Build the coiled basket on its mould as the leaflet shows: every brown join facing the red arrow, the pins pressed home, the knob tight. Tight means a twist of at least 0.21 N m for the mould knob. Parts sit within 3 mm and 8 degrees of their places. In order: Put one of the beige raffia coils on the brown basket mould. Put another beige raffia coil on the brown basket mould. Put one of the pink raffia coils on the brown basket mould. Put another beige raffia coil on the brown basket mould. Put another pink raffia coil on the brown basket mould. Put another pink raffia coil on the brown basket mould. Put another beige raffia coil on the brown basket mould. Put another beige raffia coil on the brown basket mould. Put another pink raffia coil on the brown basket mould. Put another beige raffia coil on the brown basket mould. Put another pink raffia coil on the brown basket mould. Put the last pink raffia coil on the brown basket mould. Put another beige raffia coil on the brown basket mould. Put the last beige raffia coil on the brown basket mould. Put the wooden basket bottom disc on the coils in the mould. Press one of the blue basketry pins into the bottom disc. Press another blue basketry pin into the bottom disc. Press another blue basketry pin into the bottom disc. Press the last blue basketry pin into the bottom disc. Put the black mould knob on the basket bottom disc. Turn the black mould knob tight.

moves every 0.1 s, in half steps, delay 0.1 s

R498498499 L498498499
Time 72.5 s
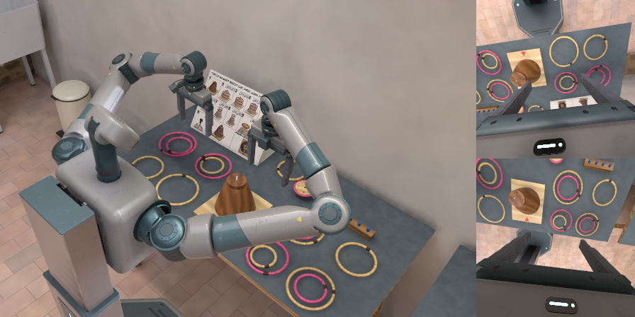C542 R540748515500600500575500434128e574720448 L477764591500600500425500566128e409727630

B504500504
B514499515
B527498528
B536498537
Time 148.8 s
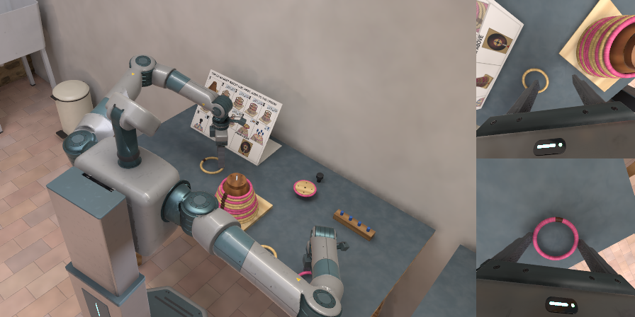C542 R583844476500600500509500400120e564752396 L499821611500600500504500400098e421734639

R463388550500556500500e522510522 L456592593502524500500
R452388565500578502500 L470578563
R444394577500594500500 L482556537
R438404583500600502500 L488534517
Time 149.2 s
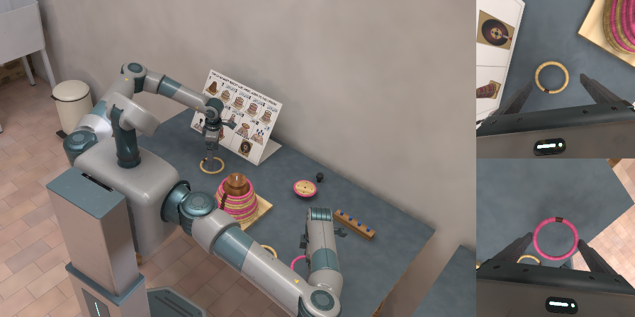C542 R578825484500600500476500403120e568753401 L491837628500600500486500401126e411746643

R432412586500602502500
R427420590500600502500
R423426591500598500500
R424432594500598500500
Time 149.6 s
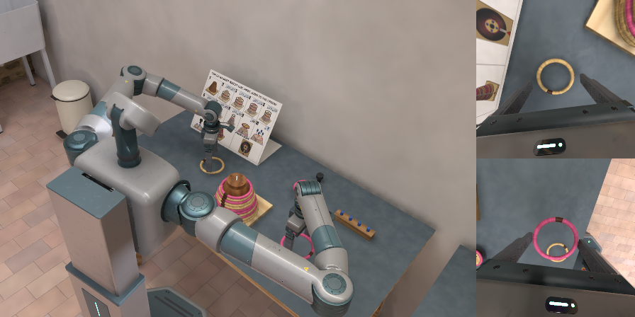C542 R567811498500600500427500431120e579750417 L491841629500600500486500401126e410747643

R425434598500598502500
R424442603500600502500e562454654 L498498499
R420450604500598502500e552452664
R417458606500600500500e543446671
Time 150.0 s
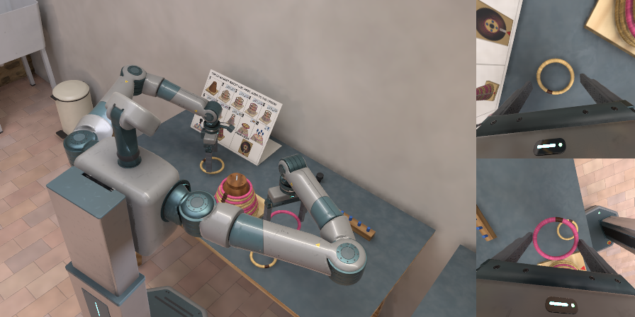C542 R555801514500600500402500479120e590743441 L491841629500600500486500401126e410747643

R414464611500602500500e531448680
R412470614500602500500e519448681
R411476616502598500500e505452682
R409486619502586500500e490452681
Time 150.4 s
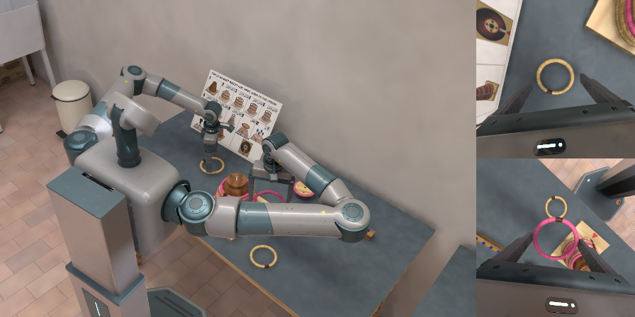C542 R542796532500600499406500534120e594734470 L491841629500600500486500401126e410747643

R403498620502566500500
R403516618502544501500
R406538613
R421558597502510501500
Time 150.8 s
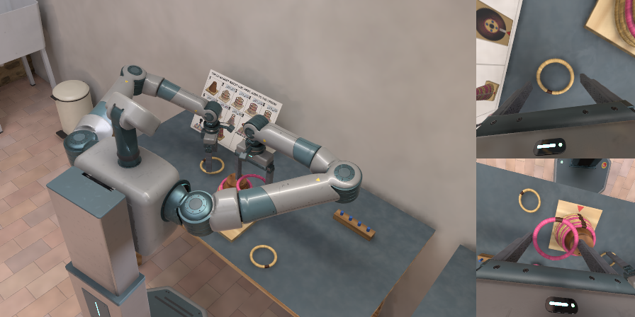C542 R527796551500600499424501565120e589730499 L490841629500600500486500401126e410747643

R440574576
R461580553e480544573
R478572530
R489556515
